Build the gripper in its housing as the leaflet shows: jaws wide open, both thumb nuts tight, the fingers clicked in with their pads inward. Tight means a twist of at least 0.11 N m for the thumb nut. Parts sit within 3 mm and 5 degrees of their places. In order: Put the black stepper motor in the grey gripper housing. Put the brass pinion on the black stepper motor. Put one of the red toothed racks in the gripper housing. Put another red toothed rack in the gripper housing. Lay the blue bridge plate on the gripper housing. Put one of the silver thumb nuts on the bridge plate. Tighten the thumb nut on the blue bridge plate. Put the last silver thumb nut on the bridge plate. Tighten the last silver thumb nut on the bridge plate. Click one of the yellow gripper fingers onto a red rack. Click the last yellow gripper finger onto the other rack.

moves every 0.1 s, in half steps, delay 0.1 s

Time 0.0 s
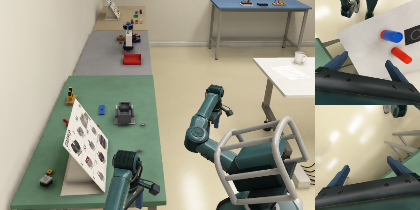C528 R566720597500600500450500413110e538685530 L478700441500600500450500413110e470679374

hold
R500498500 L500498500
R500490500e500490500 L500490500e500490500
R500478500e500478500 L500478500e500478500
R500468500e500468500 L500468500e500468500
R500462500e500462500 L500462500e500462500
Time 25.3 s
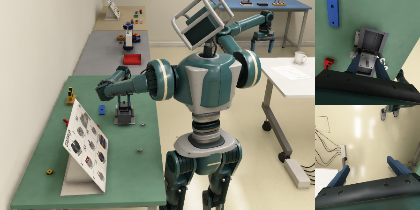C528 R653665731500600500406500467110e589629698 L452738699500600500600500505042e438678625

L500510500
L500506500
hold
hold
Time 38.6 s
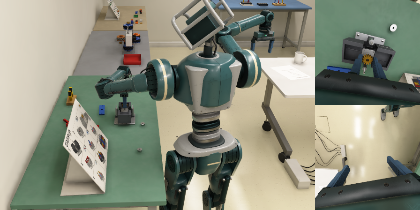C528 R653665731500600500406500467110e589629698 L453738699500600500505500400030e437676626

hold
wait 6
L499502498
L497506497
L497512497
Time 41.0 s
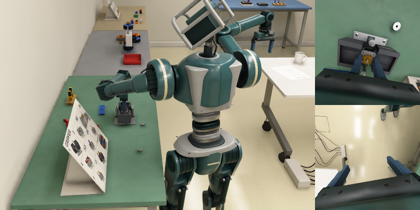C528 R653665731500600500406500467110e589629698 L452744698500600500505500400030e438678625

L500502500500500500508
L500502500
hold
hold
hold
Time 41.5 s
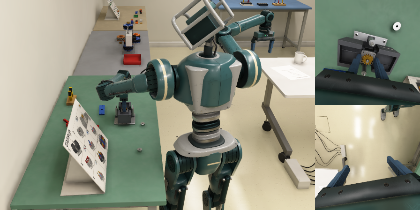C528 R653665731500600500406500467110e589629698 L452744698500600500505500400038e438678626

L500478500
L497454497500502500504
L477434486500506500500
L453434470500510500500
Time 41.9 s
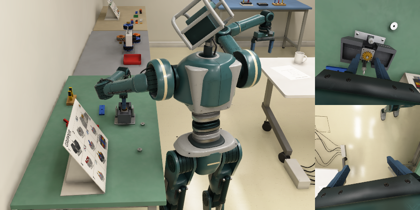C528 R653665731500600500406500467110e589629698 L451737698500600500504500400042e437676625

L428466452500514500500
L412508439499516498500
L410536435499516498500
L416548439500514500500
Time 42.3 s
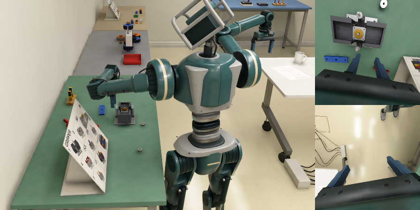C528 R653665731500600500406500467110e589629698 L435733687500600500494500400042e430671614

L423556445500514500500
L431558448500512500500
L442550455500510500500
L456536466500508500500
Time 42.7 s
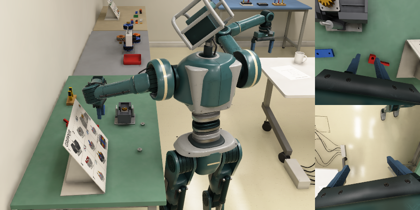C528 R653665731500600500406500467110e589629698 L419745675500600500484500401042e426672603

L472524479
L482516488
L491508495501500502500
hold
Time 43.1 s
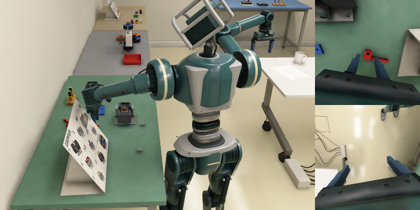C528 R653665731500600500406500467110e589629698 L413750671500600500481500402042e426673600

hold
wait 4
L501498502
hold
L501500502
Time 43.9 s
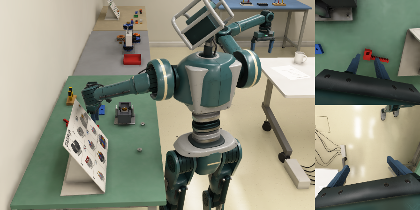C528 R653665731500600500406500467110e589629698 L413750671500600500481500402042e426672600

hold
hold
L498510501
L497520499499498498500
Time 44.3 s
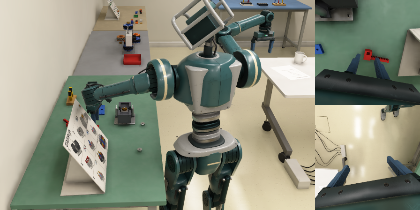C528 R653665731500600500406500467110e589629698 L413750671500600500481500402042e426673600

L497526499
L496524500
L497518499
L499514498
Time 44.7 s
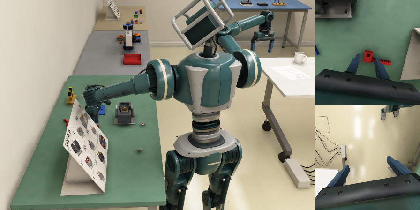C528 R653665731500600500406500467110e589629698 L412755671501600500482500402042e427675602

L500510500
L500506500
hold
hold
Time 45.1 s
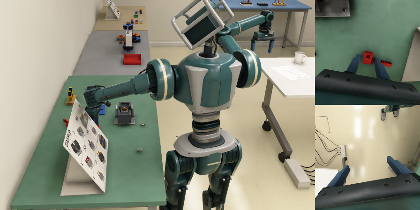C528 R653665731500600500406500467110e589629698 L412757671500600500482500402042e428676602

L500500500500500500468
hold
hold
hold
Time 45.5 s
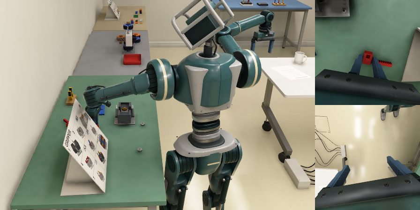C528 R653665731500600500406500467110e589629698 L412757671500600500482500402025e428676602

hold
hold
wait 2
L502476504
L506452510500498500500
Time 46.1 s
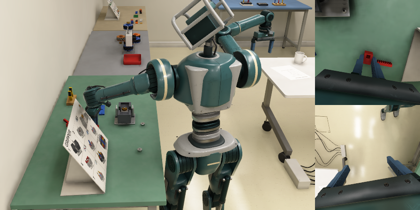C528 R653665731500600500406500467110e589629698 L412757671501600500482500402023e428676602

L523432529500494500500
L545424551500490500500
L556424563498488501500
L561428568498488501500
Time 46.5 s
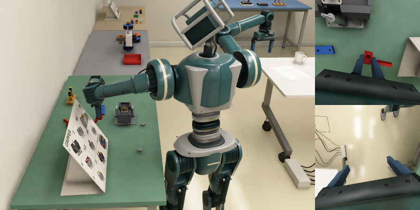C528 R653665731500600500406500467110e589629698 L419741679500600500487500401023e427672604

L567436572500488500500
L574442580500488500500
L575458588500488500500
L574476590500488500500
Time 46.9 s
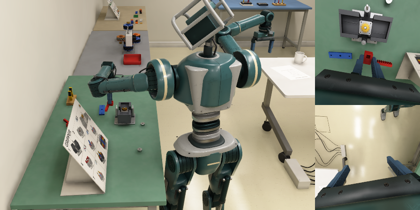C528 R653665731500600500406500467110e589629698 L434728695500600499496499400023e431670618

L565504579500490500500
L553528560502492499500
L532538536503494501500
L513538516
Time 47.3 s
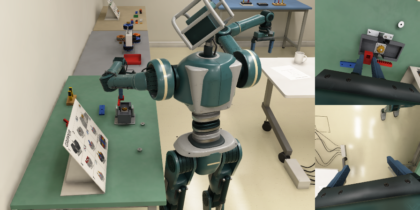C528 R653665731500600500406500467110e589629698 L448730711500600499504499400023e442671635

L504528505
L501520502
L501512502
hold
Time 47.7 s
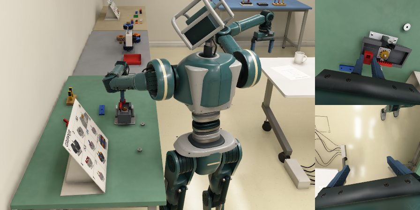C528 R653665731500600500406500467110e589629698 L448736712500600500505500400023e445673638

hold
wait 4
L502504499
L503508501
L503512501
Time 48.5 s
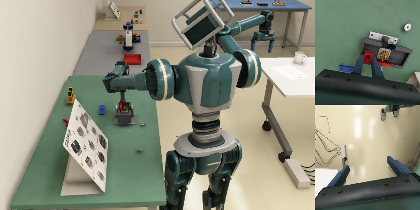C528 R653665731500600500406500467110e589629698 L449736712500600500505500400023e445673638

L503514501
L502510499
L502510499499500498500
hold
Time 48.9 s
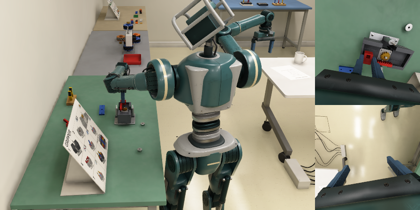C528 R654665731500600500406500467110e589629698 L449737712499600500505500400023e446674638

hold
L500500500
L500492500
L500490500
hold
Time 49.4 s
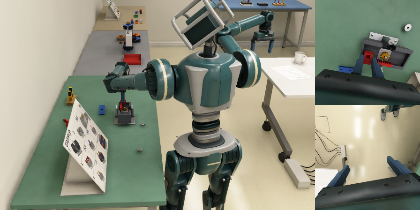C528 R653665731500600500406500467110e589629698 L449736712500600500505500400023e446674638

hold
hold
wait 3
L501504502500498500500
L503510503
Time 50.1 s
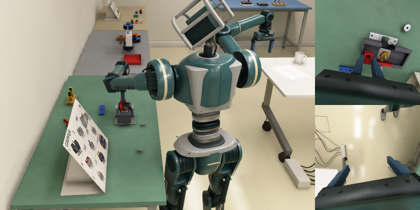C528 R653665731500600500406500467110e589629698 L449736712500600500505500400023e446673638

L504514500
L502514499
hold
hold
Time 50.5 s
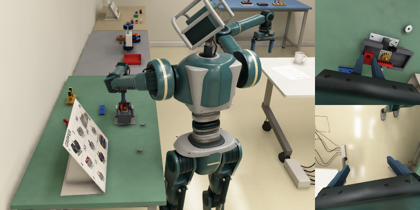C528 R654665731500600500406500467110e589629698 L450738713500600499505499400023e447674639

hold
L499498498
L501490497
L499488498
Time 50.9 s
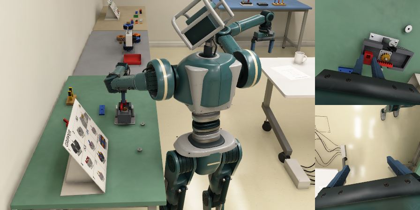C528 R653665731500600500406500467110e589629698 L450738713500600500505500400023e447674639

hold
hold
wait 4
L499504503
L499508503
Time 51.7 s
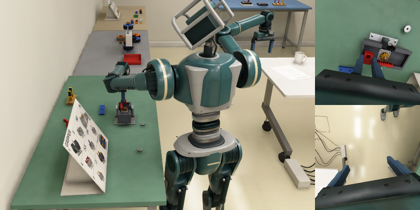C528 R653665731500600500406500467110e589629698 L450736712500600500505500400023e446674638

L498512501
L497512499
hold
hold
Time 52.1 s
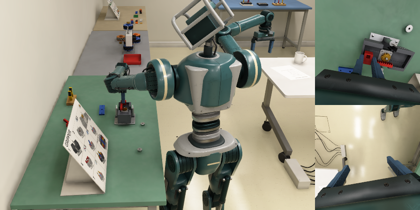C528 R653665731500600500406500467110e589629698 L449738713500600499505499400023e447674639

hold
L497510499
L496516500
L496518500
hold
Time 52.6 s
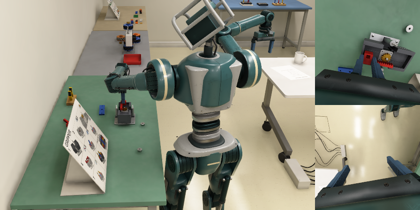C528 R654665731500600500406500467110e589629698 L449739713500600499506499400023e447674639

L497510497
L497504499501500502500
hold
hold
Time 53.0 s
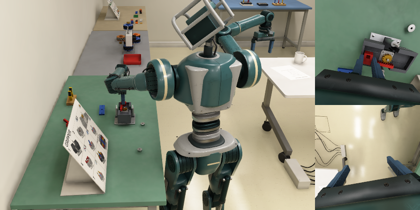C528 R654665731500600500406500467110e589629698 L449740713500600500505500400023e447675639

L500500500500500500500
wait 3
L500502500500500500514
L500502500500500500508
hold
hold
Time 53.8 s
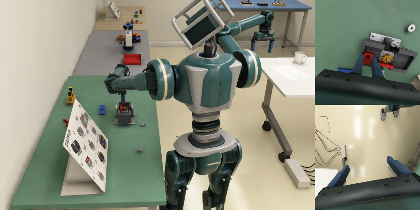C528 R653665731500600500406500467110e589629698 L449740713500600500505500400023e447675638

hold
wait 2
L500498500
hold
hold
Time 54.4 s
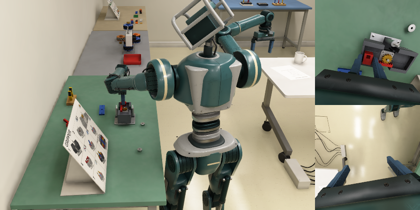C528 R653665731500600500406500467110e589629698 L449741713500600500505500400031e447675639

hold
L498478501
L498452501
L498424501
L499404498498500501500
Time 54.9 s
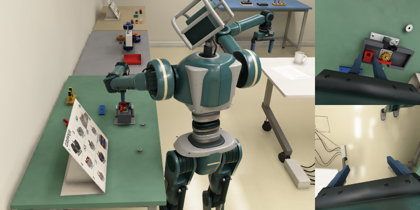C528 R653665731500600500406500467110e589629698 L449735713500600500505500400031e446673638

L497388499
L496384500
L496382502500500500500
L499388503
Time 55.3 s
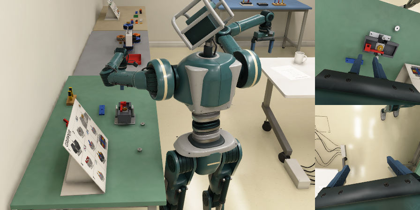C528 R653665731500600500406500467110e589629698 L448712713500600500505500400031e442663638

L499406503
L500428500
L499450498
L502468499
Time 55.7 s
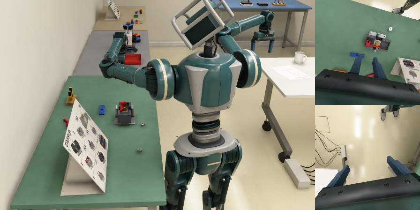C528 R653665731500600500406500467110e589629698 L448691713500600500505500400031e442654640

L502486499
hold
hold
hold
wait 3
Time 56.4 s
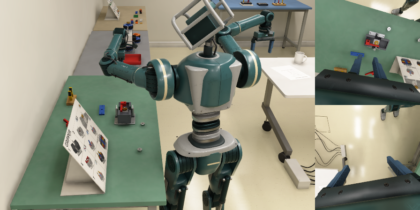C528 R653665731500600500406500467110e589629698 L448687713500600500505500400031e442651641

hold
R500504500 L500504500
R500512500e500514500 L500514500e501518502
R500526500e500528500 L500528500e501532502
R500538500e500538500 L501538502e501540502
R500548500e498544501 L499546503e500544500
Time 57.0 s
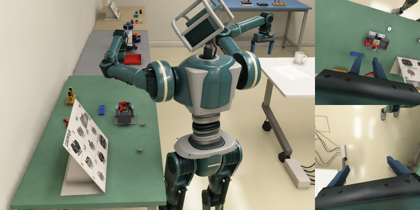C528 R653668731500600500406500467110e589632698 L448691713500600500505500400031e442655641

R500552500e498546501 L500550500e499544498
R500546500e498542501 L500546500e499542498
R500538500e500538500 L500538500e500538500
R500536500e500536500 L500536500e500536500
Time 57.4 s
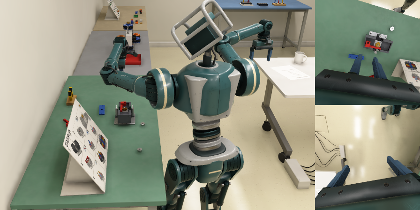C528 R653679731500600500406500467110e588642699 L448701713500600500505500400031e442665641

R500534500e500536500 L500536500e500536500
R500534500e500534500 L500534500e500536500
R500534500e500534500 L500534500e500534500
R500534500e500534500 L500534500e500534500
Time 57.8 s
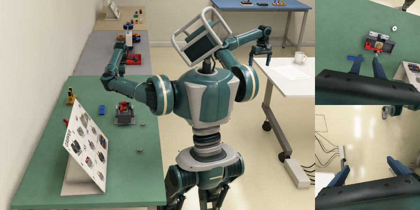C528 R653687731500600500406500467110e588650699 L448709713500600500505500400031e442673641

R500532500e502534499 L500534500e500534500
R500538500e500538500 L500538500e500538500
R500540500e500538500 L500538500e500540500
R500532500e502536499 L500532500e500536500
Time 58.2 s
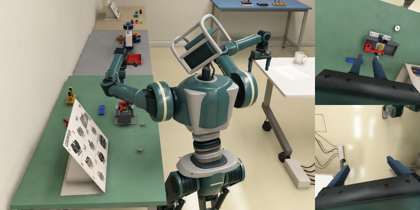C528 R653694731500600500406500467110e588658699 L448717713500600500505500400031e442681641

R500520500e504528498 L500520500e501528502
hold
hold
hold
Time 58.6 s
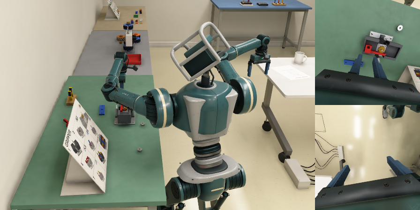C528 R653699731500600500406500467110e589664698 L448722713500600500505500400031e442686641

hold
hold
hold
B500499502
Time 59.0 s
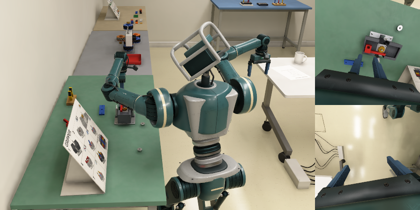C528 R653699731500600500406500467110e589663698 L448721713500600500505500400031e442686641

B501497506
B501494511
L500502500 B501492516
B502490520
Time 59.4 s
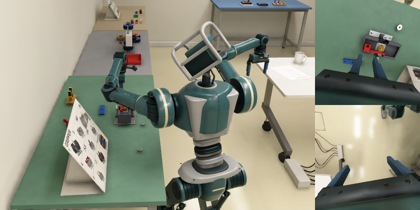C528 R652699734500600500406500465110e588663699 L447722711500600500508500400031e443686640

B503488523
B503486527
B503484531
B504481536
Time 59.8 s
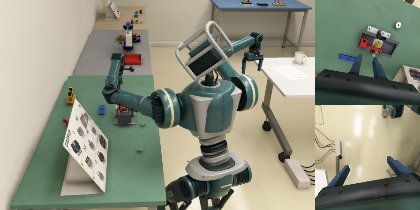C528 R646699744500600500409500458110e585663704 L443722705500600500515500401031e444686634

B504480539
B505478543
B505476547
B506474550
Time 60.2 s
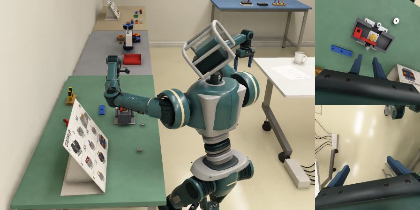C528 R634699759500600500415500447110e579664711 L438722695500600500527500404031e448686625

B506473552
B507472556
B507470559
B507469561
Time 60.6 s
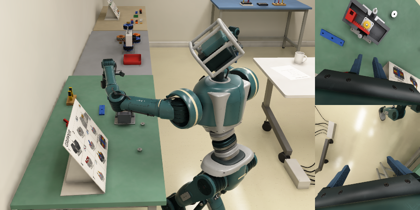C528 R616699777500600500425500433110e570664720 L433722682500600500543500410031e454686614

B508467564
B508466567
B508465568
B509464570
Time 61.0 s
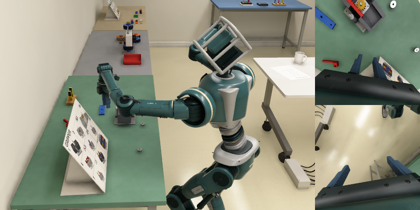C528 R591699793500600500440500420110e558663729 L431722664500600500560500420031e465686602

B509464572
B509463574
B510462575
B510461575
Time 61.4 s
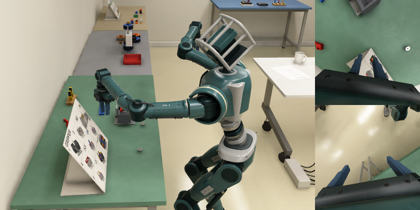C528 R560699806500600500459500409110e541664736 L432722644500600500576500435031e479686591

B510461577
B510460579
B510460578
B510461577
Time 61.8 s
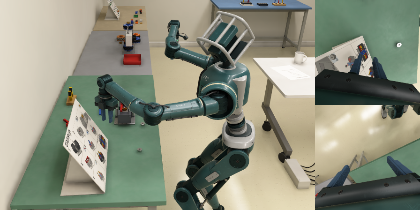C528 R524699811500600500482500402110e523664739 L438722624500600500589500455031e496686584

B510461577
B510461578
B509461577
B509461576
